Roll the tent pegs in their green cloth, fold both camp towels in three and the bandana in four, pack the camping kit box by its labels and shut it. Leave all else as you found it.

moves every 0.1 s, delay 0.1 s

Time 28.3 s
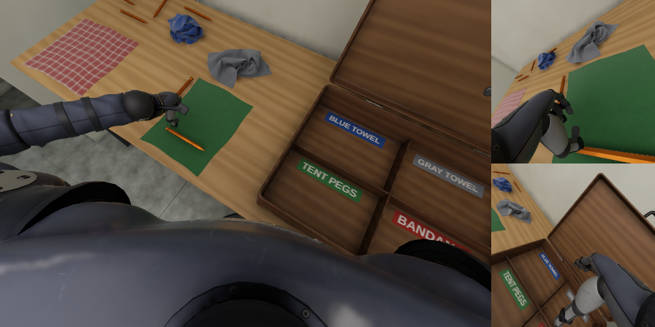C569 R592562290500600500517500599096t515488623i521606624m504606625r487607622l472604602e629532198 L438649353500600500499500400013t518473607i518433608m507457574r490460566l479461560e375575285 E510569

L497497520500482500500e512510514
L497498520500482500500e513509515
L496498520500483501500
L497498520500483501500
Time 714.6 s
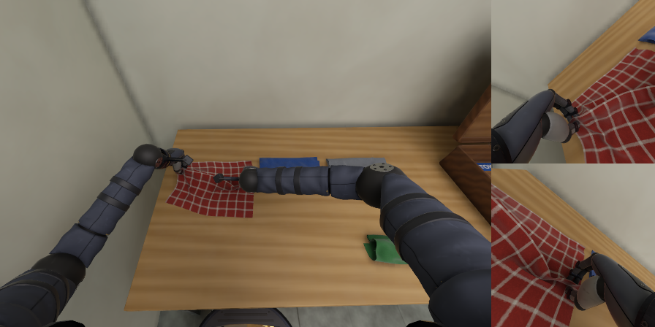C550 R500668360500600501506499600007t516536622i523558624m506558624r490542557l478541552e569589309 L437652367500600501492501400000t515458623i523446625m506446623r489457556l478458551e402616270 E500550

Rt500496501i501501501r500499503l501499502
Rt500501500i500499500m500499500r500499503l501499503
R500502498t500507499i500497499m500496499r500500501l500500501
Rt501510498i499496499m500495499r500501498l500501499
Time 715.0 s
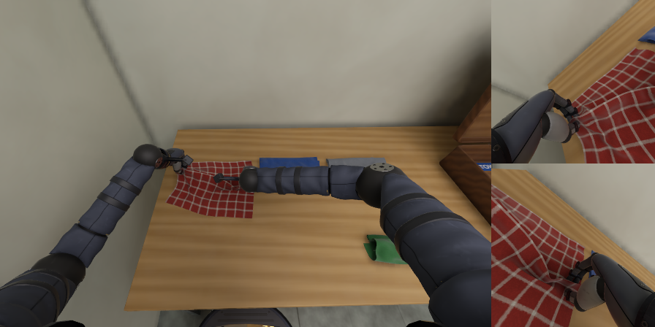C550 R500668360500600501506499600009t516534623i523558625m506558624r490541560l479540555e569589309 L437652367500600501492501400000t515458623i523446625m506446623r489457556l478458551e402616270 E500550

Ri500496499m500496499l500501498
Rt500506498i500496499m500497499r499501497l500501498
Rt500504499l500501498
Rt500501500i500498500m500499500r500501498
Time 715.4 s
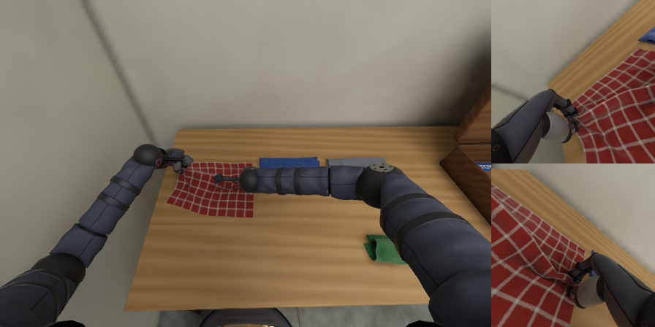C550 R500668360500600501506499600000t516540622i523554624m506554623r490543558l478541552e569589309 L437652367500600501492501400000t515458623i523446625m506446623r489457556l478458551e402616270 E500550

Rt500499501m500500501
Rt499498501i500500501r500499500l501499500
Rt500501500i500498500m500499500r500499502l501499501
Rt500507498i499496499m500496499r500499501
Rt501508497i499495498m500496498r500501500
Rr500501499l500501499
Rt500508497m499496498r500501498
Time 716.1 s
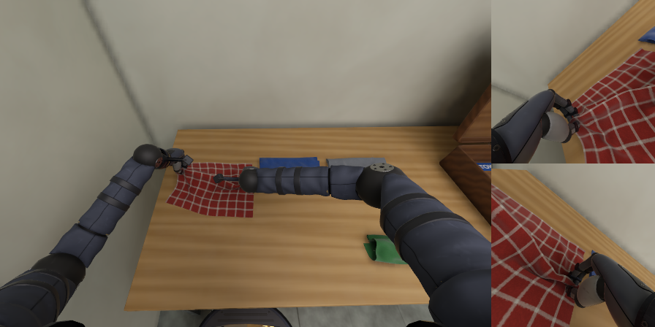C550 R500668360500600501506499600000t516540623i523553624m506552624r490543556l478542551e569589309 L437652367500600501492501400000t515458623i523446625m506446623r489457556l478458551e402616270 E500550

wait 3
R500498499
R500493499e502494503
R500490500e502492504
R500490500
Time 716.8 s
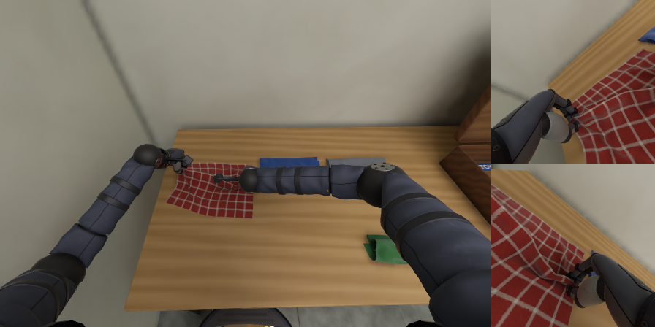C550 R500665359500600501506499600000t516540622i523553624m506552624r490543556l478542551e570587309 L437652367500600501492501400000t515458623i523446625m506446623r489457556l478458551e402616270 E500550

R499490500
R499490500
hold
hold
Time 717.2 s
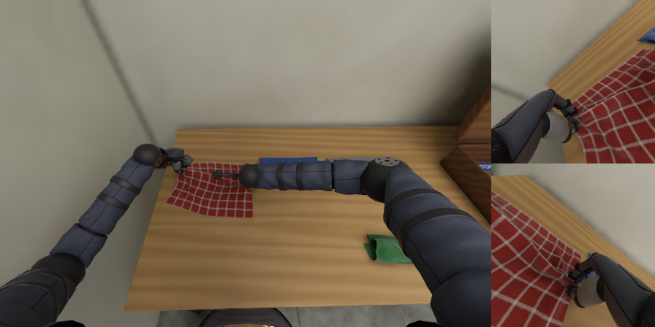C550 R500661359500600501506499600000t516540622i523553624m506552624r490543556l478542551e571585310 L437651367500600501492501400000t515458623i523446625m506446623r489457556l478458551e402616270 E500550

R500500500
hold
R500498500
R501492500500499500500 L500498498
R502485501 L499497496500499500500
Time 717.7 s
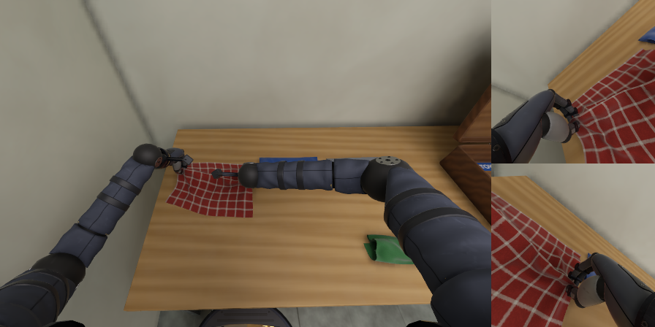C550 R500661359500600500506500600000t516540622i523553624m506552624r490543556l478542551e571584310 L437651367500600501492501400000t515458623i523446625m506446623r489457556l478458551e402616270 E500550

R503481501501499500500 L498496494
R503480501501498500500 L498496494501499500500
R503481501500498500500e507487503 L499496495
R503481501500498500500e506486503 L499495495
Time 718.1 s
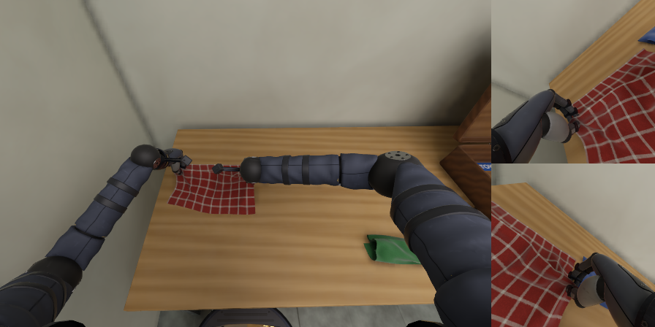C550 R501653360500600501503499600000t516540622i523553624m506552624r490543556l478542551e575580311 L437650365501600502494502400000t515458623i523446625m506446623r489457556l478458551e401616268 E500550

R502483498501498500500 L499491494501499500500
R502484496 L500487493
R502484495501499500500 L501484493501499500500
R502484496502498500500 L501484493502499500500
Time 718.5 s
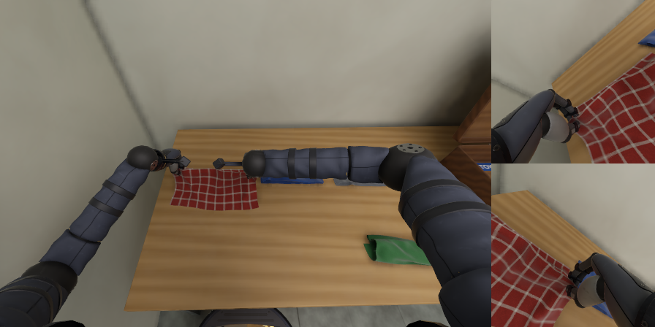C550 R502646359500600503501497600000t516540622i523553624m506552624r490543556l478542551e578576311 L437646362501600503495503400000t515458623i523446625m506446623r489457556l478458551e399616266 E500550

R502484496502498500500 L500485493502499500500
R502485495502498500500 L500484493501499500500
R502485495 L500484492501499500500
R502484495501498499500e506489501 L501485492502499500500
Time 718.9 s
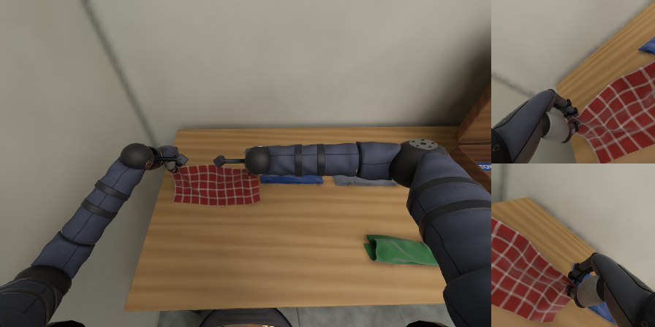C550 R503639357500600506498494600000t516540622i523553624m506552624r490543556l478542551e581574311 L437639359500600506497506400000t515458623i523446625m506446623r489457556l478458551e397615265 E500550

R502484494502498499500e506489501 L501485491502499500500
R502485493502498500500e507490500 L502484491502498500500
R502485492502498500500 L502484490502498500500
R503485492502499500500 L502484490502499500500
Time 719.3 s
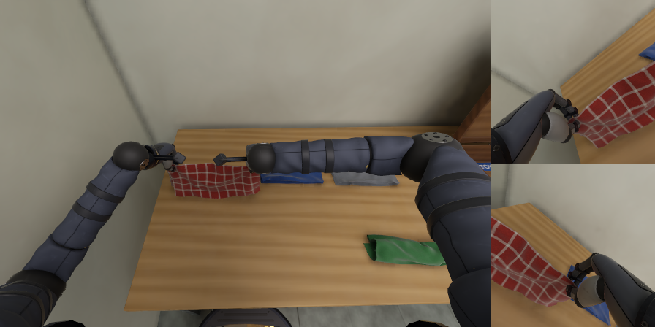C550 R504632355500600509495491600000t516540622i523553624m506552624r490543556l478542551e584569311 L437632356500600509499509400000t515458623i523446625m506446623r489457556l478458551e396615263 E500550

R503484493502499500500 L502485490502499500500
R502484493502498500500 L502485490502499500500
R502485492502498500500 L501485490502499500500
R503486493502499500500 L501485490502499500500
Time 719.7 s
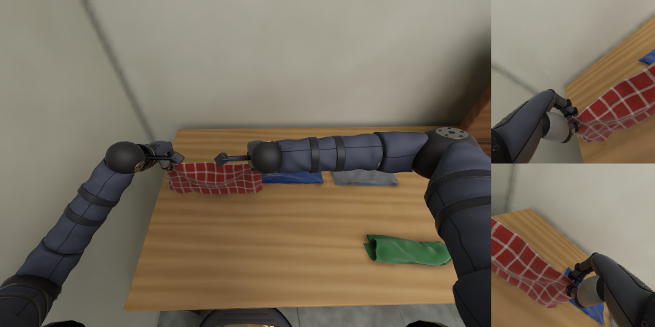C550 R505625351500599512493488599000t516540622i523553624m506552624r490543556l478542551e587566311 L438625351500599512501512401000t515458623i523446625m506446623r489457556l478458551e394614262 E500550

R502491496501499500500 L501491494
R500496498
L500500500
hold
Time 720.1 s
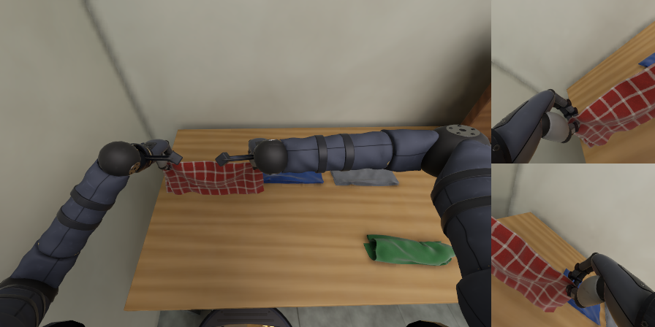C550 R505621350500599513492487599000t516540622i523553624m506552624r490543556l478542551e588565310 L438622349500599514501514401000t515458623i523446625m506446623r489457556l478458551e394614262 E500550

hold
hold
hold
hold
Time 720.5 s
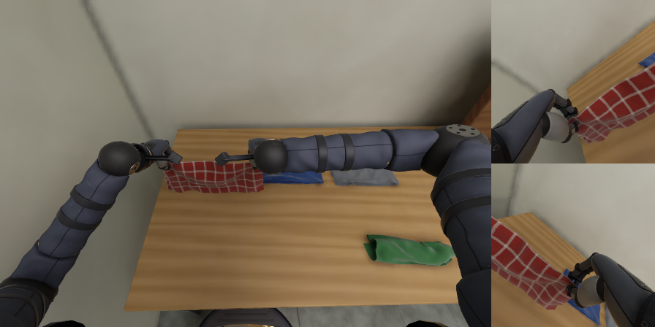C550 R505621350500599513492487599000t516540622i523553624m506552624r490543556l478542551e588565310 L438622349500599514501514401000t515458623i523446625m506446623r489457556l478458551e394614262 E500550

hold
R500500500501500500500
B495500500
B483500500
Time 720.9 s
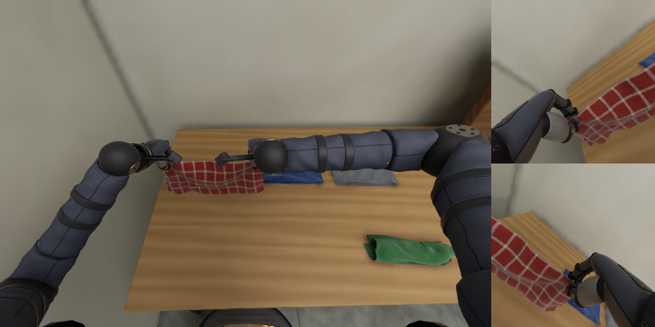C550 R505622350500599514492486599000t516540622i523553624m506552624r490543556l478542551e588565310 L438622349500599514501514401000t515458623i523446625m506446623r489457556l478458551e394614261 E500550

B468500500
B455500500
B447500500
B443500500
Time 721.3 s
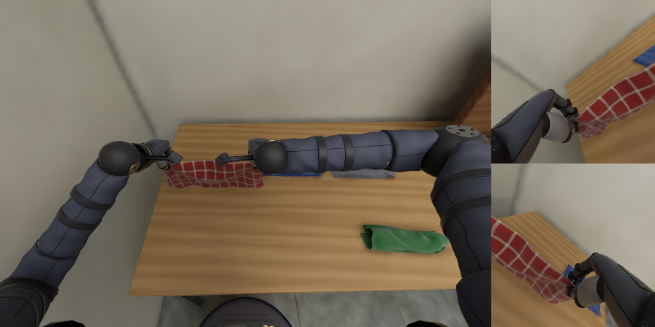C550 R505622350500599514492486599000t516540622i523553624m506552624r490543556l478542551e588565306 L438622349500599513501513401000t515458623i523446625m506446623r489457556l478458551e394614258 E500550

B445500500
B451500500
B462500500
B476500500
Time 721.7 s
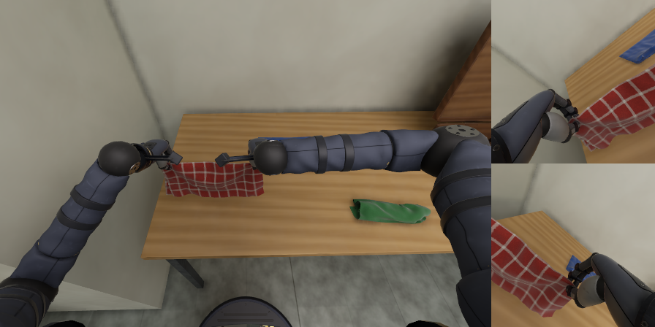C550 R505621350500599514492486599000t516540622i523553624m506552624r490543556l478542551e588565309 L438622349500599514501514401000t515458623i523446625m506446623r489457556l478458551e394614261 E500550

L500501503 B490500500
hold
R500503504499500500500
R500501501
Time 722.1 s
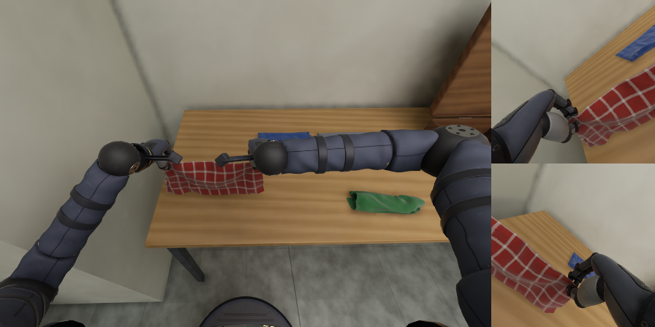C550 R505622350500599514492486599000t516540622i523553624m506552624r490543556l478542551e588565310 L438622349500599514501514401000t515458623i523446625m506446623r489457556l478458551e394614262 E500550

hold
hold
hold
hold
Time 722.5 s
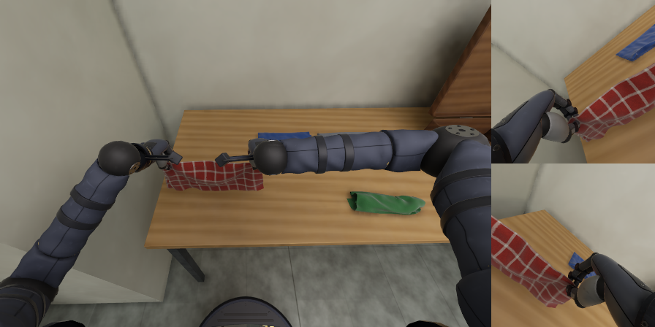C550 R505621350500599514492486599000t516540622i523553624m506552624r490543556l478542551e588565311 L438622349500599514501514401000t515458623i523446625m506446623r489457556l478458551e394614262 E500550

hold
hold
hold
hold
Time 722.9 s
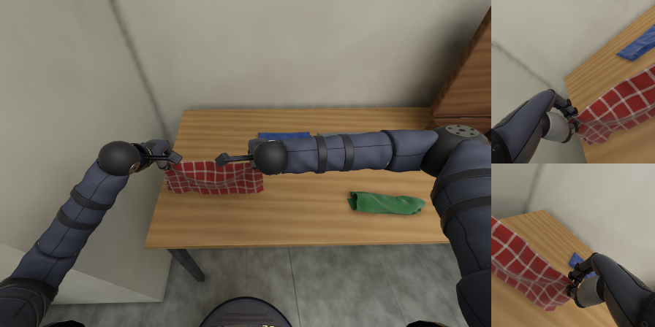C550 R505622350500599514492486599000t516540622i523553624m506552624r490543556l478542551e588565310 L438622349500599514501514401000t515458623i523446625m506446623r489457556l478458551e394614262 E500550

hold
hold
hold
hold
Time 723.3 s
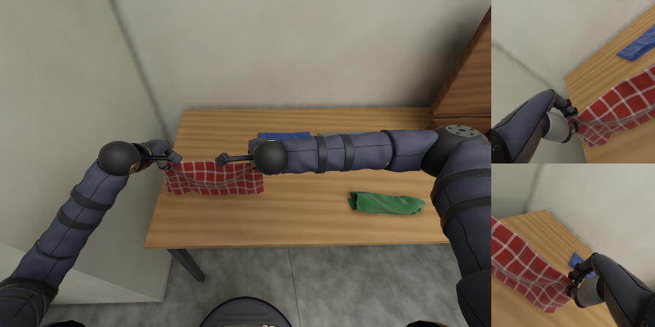C550 R505622350500599514492486599000t516540622i523553624m506552624r490543556l478542551e588565310 L438622349500599514501514401000t515458623i523446625m506446623r489457556l478458551e394614262 E500550

hold
hold
hold
hold
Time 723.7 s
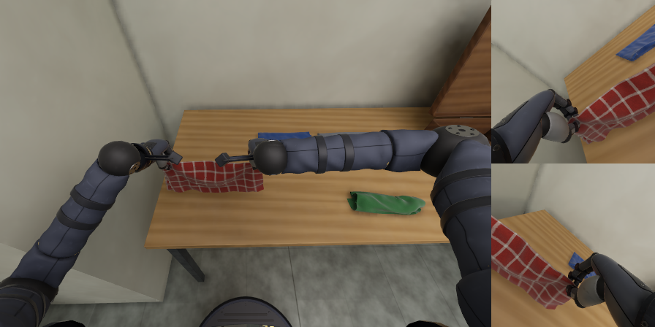C550 R505622350500599514492486599000t516540622i523553624m506552624r490543556l478542551e588565310 L438622349500599514501514401000t515458623i523446625m506446623r489457556l478458551e394614262 E500550

hold
hold
hold
hold
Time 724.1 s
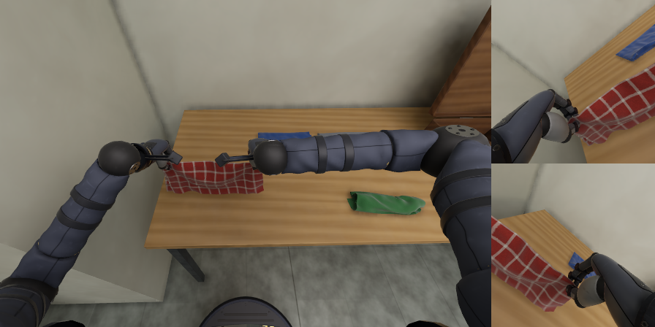C550 R505622350500599514492486599000t516540622i523553624m506552624r490543556l478542551e588565310 L438622349500599514501514401000t515458623i523446625m506446623r489457556l478458551e394614262 E500550

hold
hold
hold
hold
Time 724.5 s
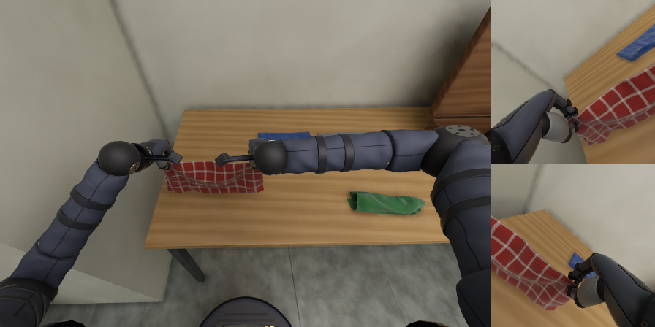C550 R505622350500599514492486599000t516540622i523553624m506552624r490543556l478542551e588565310 L438622349500599514501514401000t515458623i523446625m506446623r489457556l478458551e394614262 E500550

hold
hold
hold
hold
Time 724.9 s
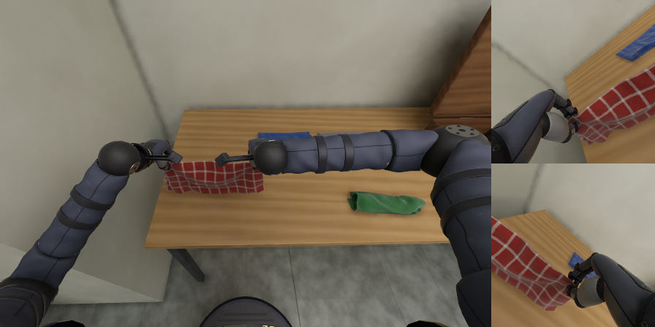C550 R505622350500599514492486599000t516540622i523553624m506552624r490543556l478542551e588565310 L438622349500599514501514401000t515458623i523446625m506446623r489457556l478458551e394614262 E500550

hold
Re501516496
Re502534491
Re501541488
Re498541487
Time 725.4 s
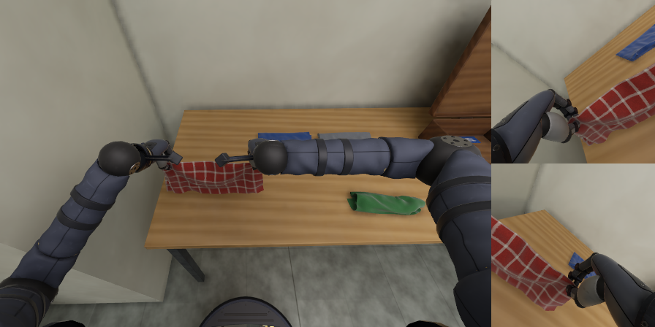C550 R505622350500599514492486599000t516540622i523553624m506552624r490543556l478542551e588577307 L438622349500599514501514401000t515458623i523446625m506446623r489457556l478458551e394614262 E500550

Re495540486
Re492540484
Re489539483
Re486537482
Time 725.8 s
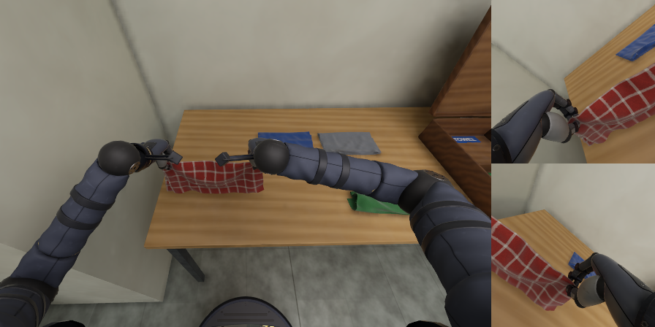C550 R505621350500599513492487599000t516540622i523553624m506552624r490543556l478542551e585594300 L438622349500599514501514401000t515458623i523446625m506446623r489457556l478458551e394614262 E500550

Re483536480
Re480535479
Re478533479
Re475531478
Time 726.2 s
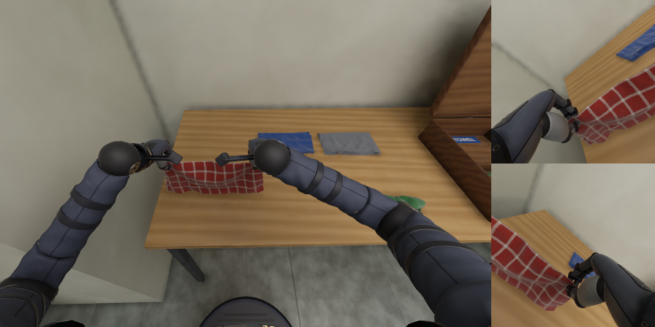C550 R505622350499599513492487599000t515540622i523553624m506552624r490543556l478542551e577610291 L438622349500599514501514401000t515458623i523446625m506446623r489457556l478458551e394614262 E500550

Re478524481
hold
hold
R500500500
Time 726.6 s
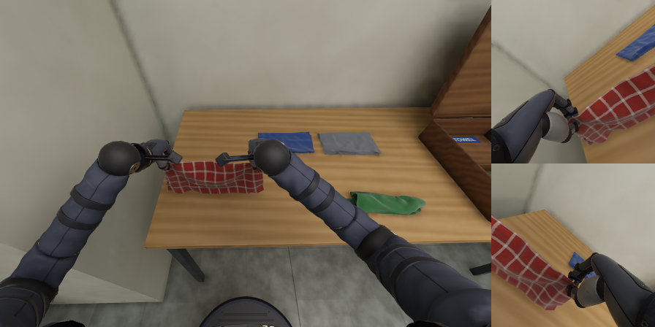C550 R505622350499599514492486599000t515540622i523553624m506552624r490543556l478542551e571616287 L438622349500599514501514401000t515458623i523446625m506446623r489457556l478458551e394614262 E500550

hold
hold
R506500500500502500500 L507500505500503500500
R515500500500506500500 L516500514500506500500
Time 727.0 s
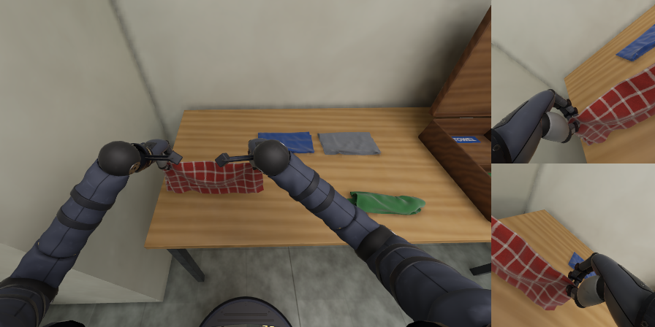C550 R506622350500599514493486599000t515540622i523553624m506552624r490543556l478542551e572616286 L440622350500599514499514401000t515458623i523446625m506446623r489457556l478458551e395614263 E500550

R521500500500508500500 L522500519500508500500
R523501500500509500500 L524499520500508500500
R522501500500509500500 L524499519500508500500
R520500500500508500500 L523500518500508500500
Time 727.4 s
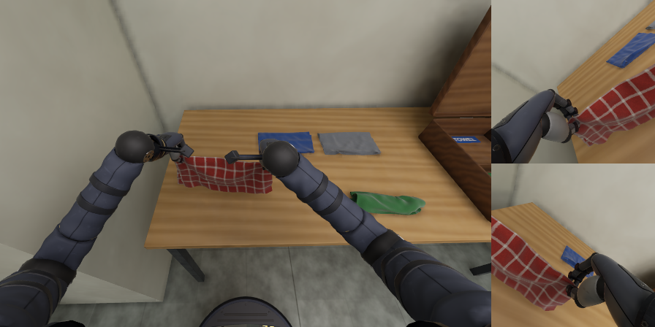C550 R515622350501599514506486599000t516540622i523553624m506552624r490543556l478542551e575617284 L449622359502599513488513402000t515458623i523446625m506446623r489457556l478458551e400614272 E500550

R520500500500508499500 L522500518501508500500
R521500500500508499500 L522499519501508500500
R521499500500508500500 L523500519500509500500
R521500501500509500500 L524500519500509500500
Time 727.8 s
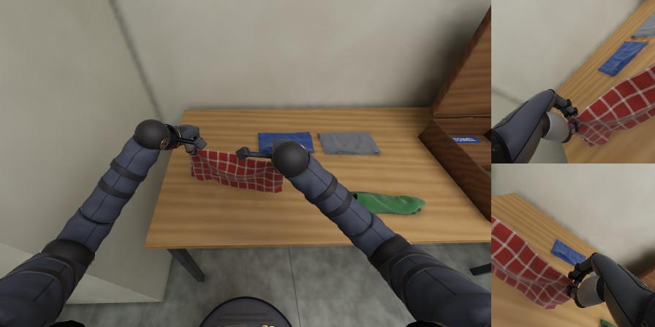C550 R525622350503599514518486597000t516540622i523553624m506552624r490543556l478542551e579617282 L459622367503599513475513404000t515458623i523446625m506446623r489457556l478458551e407612280 E500550

R520501500499508500500 L523500518501508500500
R518501500499507500500 L523500516501507499500
R517500500500507499500 L523501515500506499500
R517500500500507499500 L524500515500506500500
